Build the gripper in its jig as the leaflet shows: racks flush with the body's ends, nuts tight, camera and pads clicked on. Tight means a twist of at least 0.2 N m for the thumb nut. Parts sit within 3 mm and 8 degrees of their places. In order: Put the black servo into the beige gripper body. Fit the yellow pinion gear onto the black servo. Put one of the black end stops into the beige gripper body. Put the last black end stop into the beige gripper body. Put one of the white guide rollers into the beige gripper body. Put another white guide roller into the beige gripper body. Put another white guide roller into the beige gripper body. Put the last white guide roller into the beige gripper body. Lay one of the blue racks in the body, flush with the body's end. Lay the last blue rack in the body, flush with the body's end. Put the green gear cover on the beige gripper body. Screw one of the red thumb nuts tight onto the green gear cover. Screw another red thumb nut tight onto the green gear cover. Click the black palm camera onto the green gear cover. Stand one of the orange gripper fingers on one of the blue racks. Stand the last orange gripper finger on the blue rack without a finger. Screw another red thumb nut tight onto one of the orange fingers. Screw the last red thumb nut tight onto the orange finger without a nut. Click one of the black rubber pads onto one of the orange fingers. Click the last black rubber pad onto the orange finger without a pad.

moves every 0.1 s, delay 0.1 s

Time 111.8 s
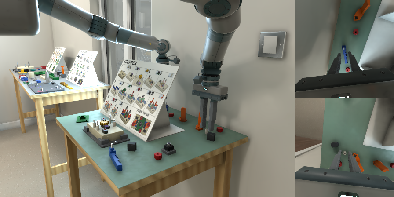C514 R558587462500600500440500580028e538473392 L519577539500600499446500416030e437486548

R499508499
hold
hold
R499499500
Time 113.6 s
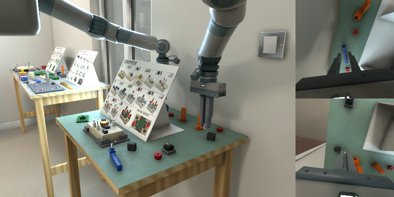C514 R552579453501600500440500580011e541465378 L519577539500600499446500416030e437486548

R457486447e500485452
R451490449
R446492453
R440492462499501501500
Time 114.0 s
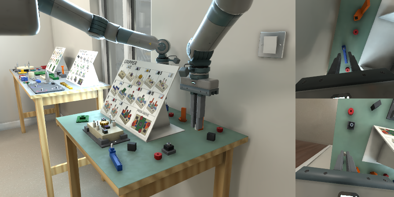C514 R538575435501600501441500580011e541461361 L519577539500600499446500416030e437486548

R436492472
R433492486
R431493498
R432492512500501500500e503513530
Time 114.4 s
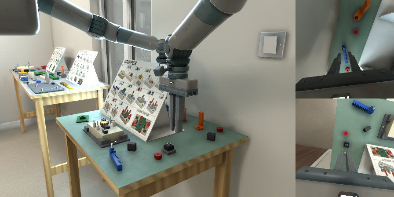C514 R518572427500600500441500581011e540464357 L519577539500600500446500416030e437486548

R434492523
R437492533500501500500
R440493539
R443493544500501501500
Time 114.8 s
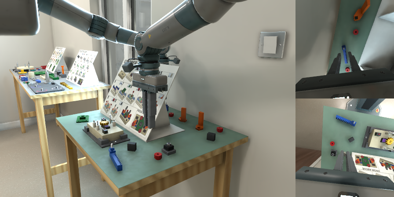C514 R496570434501600500442500582011e540470373 L519577539500600499446500416030e437486548

R445493547
R447492550
R448492550e482515575
R452492550501501500500e480510571
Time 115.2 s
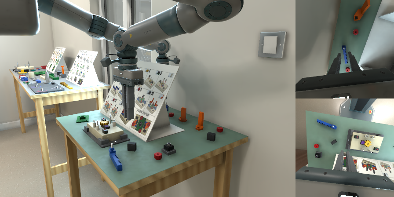C514 R479568450500600500443500582011e536476398 L519577539500600499446500416030e437486548

R455493546
R464497537
R473501526
R484505515
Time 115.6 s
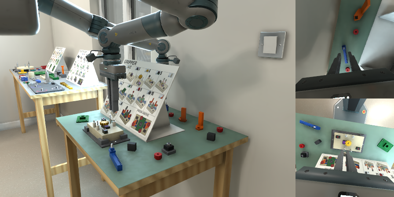C514 R465566465500600500444500583011e530479416 L519577540500600499446500416030e437486548

R492507507
R497507502
R499505499
hold
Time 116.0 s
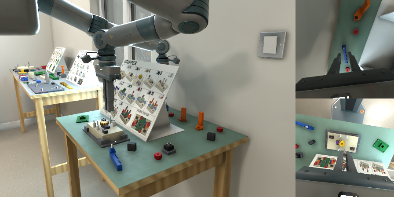C514 R462569468500600500444500583011e528482419 L519577540500600499446500416030e437486548

hold
hold
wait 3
R499501500499500500500
R500503500
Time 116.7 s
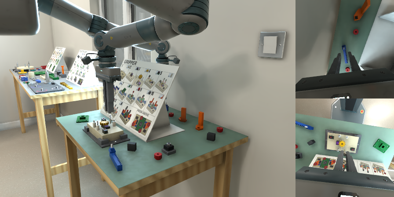C514 R462569468500600500444500583011e528482418 L519577540500600499446500416030e437486548

R499505500
R500506499
R499506499
R500506499
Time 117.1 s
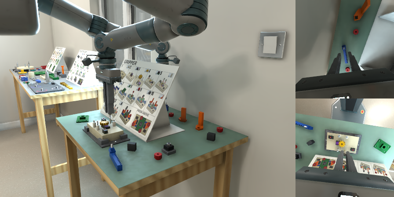C514 R462571468500600500444500583011e527483419 L519577540500600499446500416030e437486548

R499506499
R499506499
R499506499
R499506499
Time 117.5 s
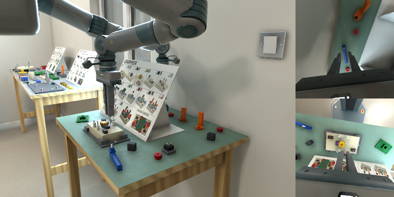C514 R462573468500600500444500583011e527484418 L519577540500600499446500416030e437486548

R499506499
R499506499
R500506499
R500506499
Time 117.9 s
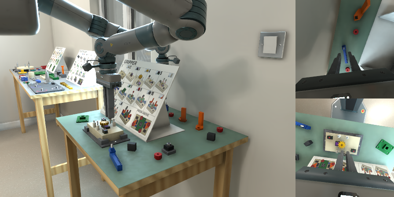C514 R462576468500600500444500583011e527486418 L519577540500600499446500416030e437486548

R500506499
R499506499
R499506499
R499506499
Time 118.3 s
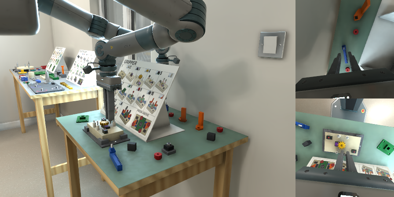C514 R462578468500600500444500583011e526487418 L519577540500600499446500416030e437486548

R499506499
R499506499
hold
R499502499
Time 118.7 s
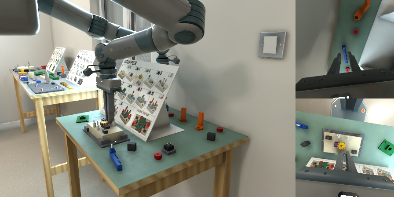C514 R462580468500600500444500583011e526488418 L519577540500600499446500416030e437486548

hold
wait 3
R499501499500500500510 L499501499
R499501499500500500507 L498503500501499500500
L498508500
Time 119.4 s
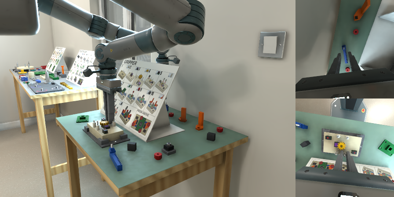C514 R462580468500600500444500583021e525489418 L519577540500600499446500416030e437486548

R500498500 L498512500
R500496500 L498515499
R500493500 L498517499
R499487499 L499517499
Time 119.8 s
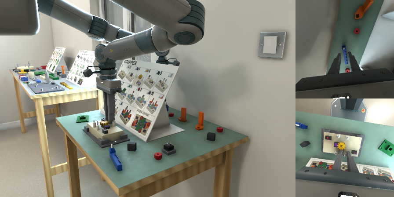C514 R462580468500600500444500583018e526488418 L518582540500600500446500416030e437488546

R499482499 L499516499
R499477499 L499512499
R500474498500501500500 L499509499
R502474493500504500500
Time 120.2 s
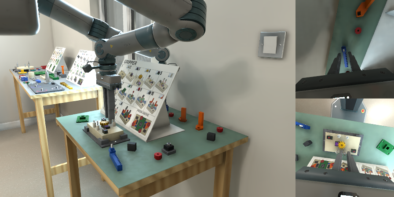C514 R462574468500600500444500583018e527484418 L518587540500600500446500416030e438491544

R506478484499510500512 L499501499500500500478
R512484470500520500500
R518490457500529500500
R522497445500536500500
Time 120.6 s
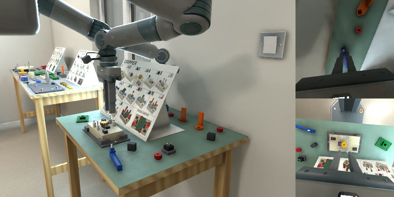C514 R465567462500600500456500590030e531482409 L518588540500600500446500416013e438491544

R525501439500540500500
R526504436500543500500 L499496499500500500504
R526504436499543500500e506505414 L499492499
R525505436499543500500e501501413 L498486498
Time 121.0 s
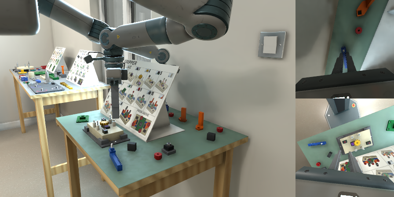C514 R473568442499600500501500600030e535486382 L519588540500600500446500416014e438491544

R525505436499543499500e496497412 L497479497
R526505437500543499500e490493409 L495471494500501500500
R526505437500543499500e485489408 L493462490
R526505436500543500500e480482411 L490452486500502500500
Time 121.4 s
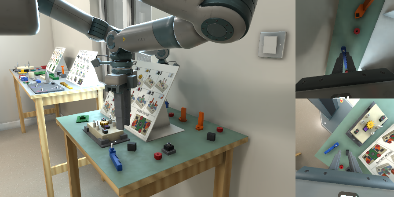C514 R482570421499600500549500587030e533484352 L518581538500600500446500416014e436487548

R525505437499543500500 L488444484500502500500
R524505443500539500500 L487438482499503500500
R520505450500534499500 L487435481499503501500
R515506464500524499500 L486433480499503501500
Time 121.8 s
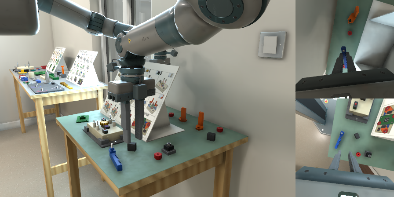C514 R491572401499600500584501555030e524477325 L515562533501600501444501417014e433478556

R509506478499515499500 L487433480500503501500
R504506490499508500500 L486433480
R501504496 L486433480500503501500
R499502499500501500500 L486433480
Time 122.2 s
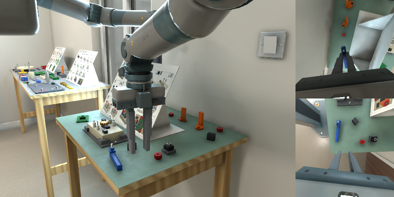C514 R494574393499600500592501539030e521475319 L511541526501600501441501419014e432467560

L485435478499503501500
L482444472499504501500
L478456465499505501500
L472472455500506501500
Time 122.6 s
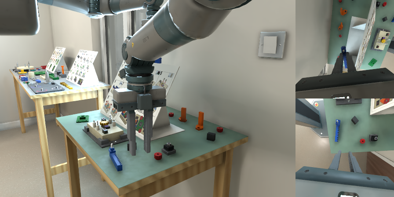C514 R494574393499600500592501539030e521475319 L506520518501600500438501421014e432458561

L468486448500507501500
L466500444500507501500
L466511445499507501500
L467525448499507500500
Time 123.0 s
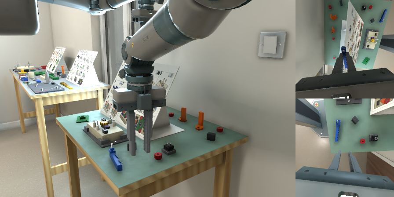C514 R494574393499600500592501539030e521475319 L496516501500600501432501426014e435458559

L469536453499507500500
L472544456499506500500
L473548457499506500500
L473550457500506500500
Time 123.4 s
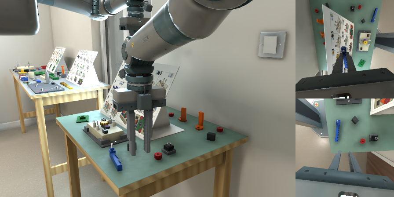C514 R494574393499600500592501539030e521475319 L487528486500600500427500432014e438468554

L473550457500506500500
L474549457500505500500
L474549458499505500500
L474549459499506500500
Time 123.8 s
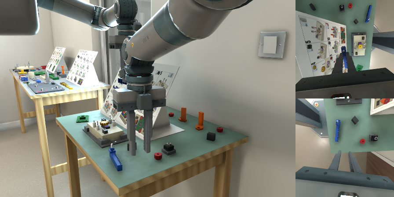C514 R494574393499600500592501539030e521475319 L478545471500600501423500437014e442481546

L474549460499506500500
L476545464500505500500
L480540469500504500500
L486533479
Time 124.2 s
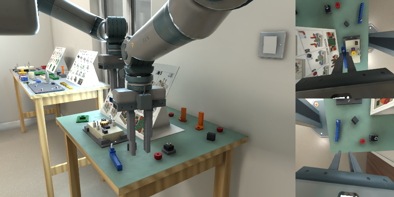C514 R494574393499600500592501539030e521475319 L471561458499600501419500441014e443493537

L491527487
L495520494499501499500
L497514498
L498509500
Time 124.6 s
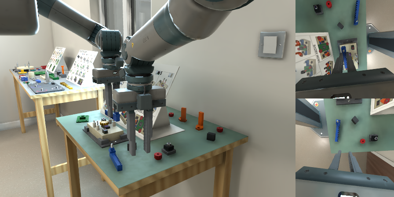C514 R494574393499600500592501539030e521475319 L468570454500600500418500443014e442498534

hold
L498502500
hold
L499500500
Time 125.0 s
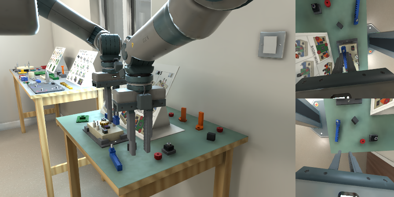C514 R494574393499600500592501539030e521475319 L468572454500600500418500443014e441499534

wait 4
R498499501
hold
hold
R498499501
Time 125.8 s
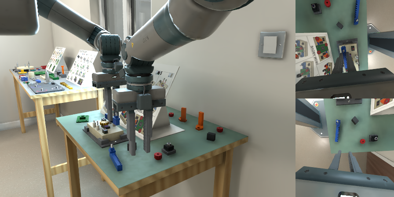C514 R494574393499600500592501539030e521476319 L468573454500600500418500443014e441499534

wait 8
L498499501
hold
hold
hold
hold
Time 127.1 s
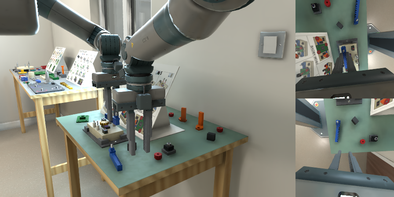C514 R494574393499600500592501539030e521476320 L468572454500600500418500443014e441499534

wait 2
L499501501
L499503501
L498505502
L498505501
L498506501501500500500
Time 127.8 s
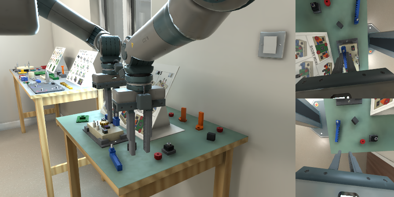C514 R494574393499600500592501539030e521476320 L468574454500600500418500443014e441500534

L499506501
L499506500
L499506500
L499506500
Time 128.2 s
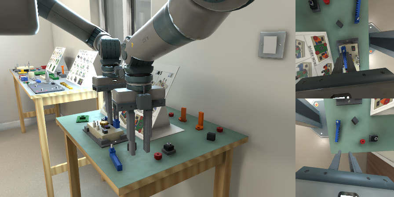C514 R494574393499600500592501539030e521476320 L468576454500600501418500443014e440501533

L498506500
L498506500
L498506500
L499505500
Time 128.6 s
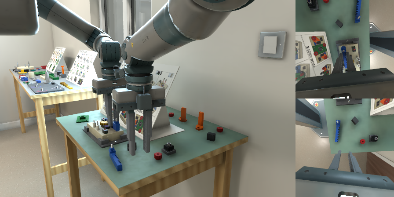C514 R494574393499600500592501539030e521476320 L468579454500600501418500443014e440502533

hold
hold
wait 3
L499499500
hold
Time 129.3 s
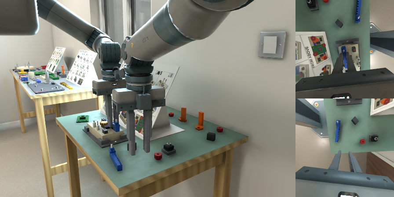C514 R494574393499600500592501539030e521476320 L468579454500600500418500443014e440502533

hold
hold
L499499500500500500510
L499499500500500500507
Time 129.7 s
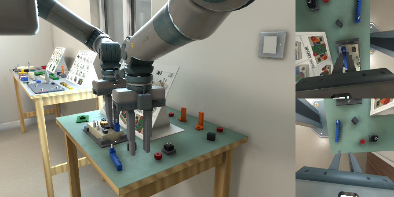C514 R494574393499600500592501539030e521476320 L468579454500600501418500443014e440502533

hold
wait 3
L498499501
L498497501
L498494501
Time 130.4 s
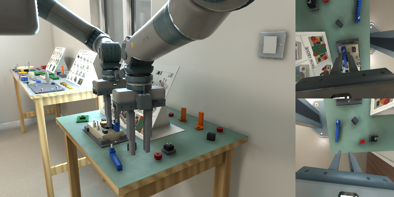C514 R494574393499600500592501539030e521476320 L468579454500600501418500443021e440502533

L499488501
L498482501
L495478503500501500500
R498499501 L488478509500502500521
